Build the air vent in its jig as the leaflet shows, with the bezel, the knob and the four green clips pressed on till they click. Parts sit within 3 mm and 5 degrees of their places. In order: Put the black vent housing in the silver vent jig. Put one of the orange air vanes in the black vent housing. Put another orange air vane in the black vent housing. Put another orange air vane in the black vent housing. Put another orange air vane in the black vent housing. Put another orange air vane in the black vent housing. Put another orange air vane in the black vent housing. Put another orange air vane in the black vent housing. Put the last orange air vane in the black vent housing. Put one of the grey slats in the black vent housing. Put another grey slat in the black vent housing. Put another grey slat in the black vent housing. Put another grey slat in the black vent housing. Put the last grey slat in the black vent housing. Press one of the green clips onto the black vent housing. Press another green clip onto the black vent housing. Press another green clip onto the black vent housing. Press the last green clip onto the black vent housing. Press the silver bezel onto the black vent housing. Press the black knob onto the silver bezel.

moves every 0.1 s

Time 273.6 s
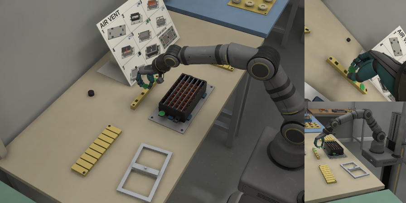C546 R495743512496600502414495550019t513523605i520556605m505554606e590679469

R544493451499500499500
R547498448
R548500448
R548501448
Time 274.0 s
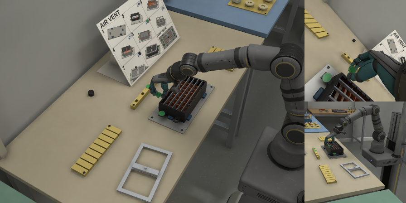C546 R507741498496600502414495550019t513523605i520556605m505554606e604669458

R546504449
R542508454
R530518466
R518526480
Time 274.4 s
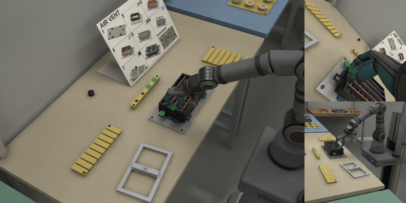C546 R522743481496600502414495550019t513523605i520556605m505554606e617666451

R508527491
R503521497499500499500
R501513499
R501508500
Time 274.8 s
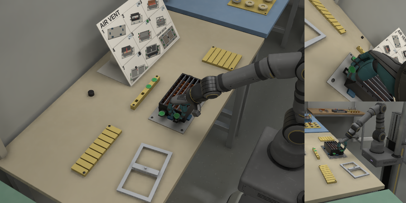C546 R524750479497600501414497551019t513523605i520556605m505554606e616666451

hold
hold
hold
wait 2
R499501501
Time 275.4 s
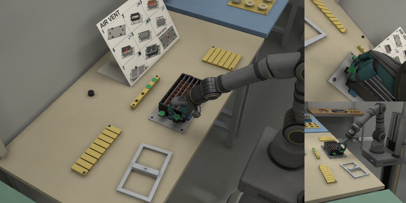C546 R524751479497600501414497551019t513523605i520556605m505554606e615666451

R499501500500499500500
hold
R500501500
R500502501
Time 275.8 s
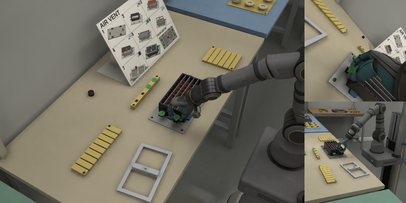C546 R524752479497600501413497550019t513523605i520556605m505554606e615666451

R500502502
R500502502t499505499i499499500
hold
R500501501
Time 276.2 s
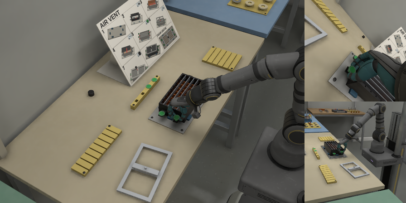C546 R524752479497600501413497550019t512523605i520556605m505554606e615666451

R500501501
hold
R500501500
hold
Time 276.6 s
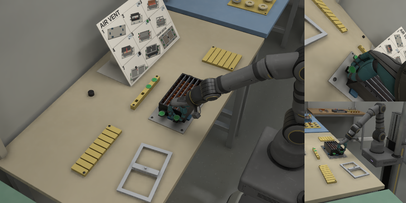C546 R524753479497600501413497550019t512523605i520556605m505554606e615666451

hold
hold
Rt500503499m501497499
R500500501t500501500i500499500m500499500
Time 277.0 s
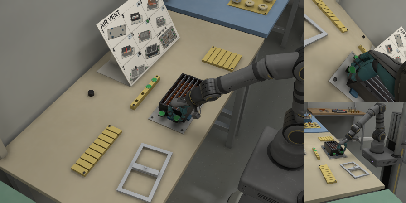C546 R524753479497600501413497550019t512523605i520556605m505554606e615666451

Rt500499500i500501500m500501500
Rt500499500i500502500m499502500
Rt500498500i500503500m500502500
Rt500498500i500503500m500502500
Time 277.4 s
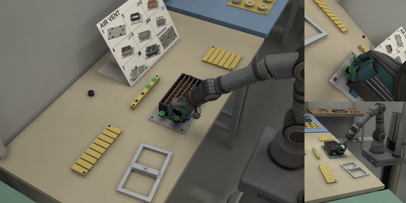C546 R524753479497600501413497550023t512521605i520558605m505556606e614666451

Rt500497500m500504500
Rm500503499
Rt501499500i500499500
hold
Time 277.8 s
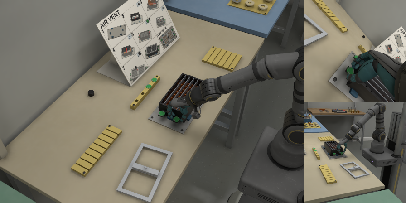C546 R524753479497600501413497550027t512519605i520559605m505559605e614666451

hold
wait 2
R499498501500500498500
R499497500499500496500t500504500i500498500m501497500
R499496500t500506500i500496500m501495500
